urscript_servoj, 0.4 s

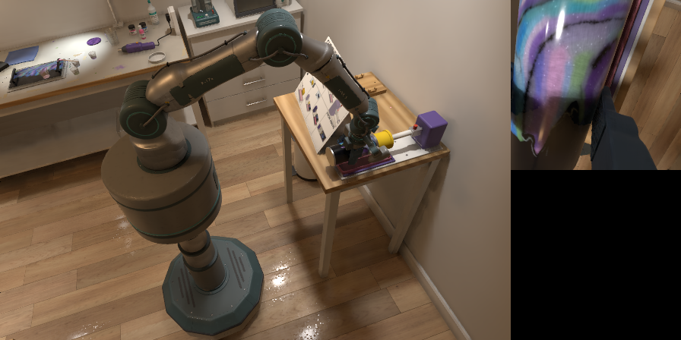R joints 15 62 82 13 38 157, 652 -125 911, 3 14 -99, -4 -99 -14, 75. Torso joints 352. Base. Camera 124 -820 1843, 15 64 -75, 94 -34 -10
servoj([0.2547, 1.0763, 1.4263, 0.2344, 0.6575, 2.7455])
rq_move(42)
set_torso([0.352])
set_base([0.000, 0.000, 0.0000])

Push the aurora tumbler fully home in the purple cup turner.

servoj([0.2527, 1.0847, 1.4043, 0.2344, 0.6710, 2.7488])
rq_move(70)
set_base([0.000, 0.000, 0.0001])
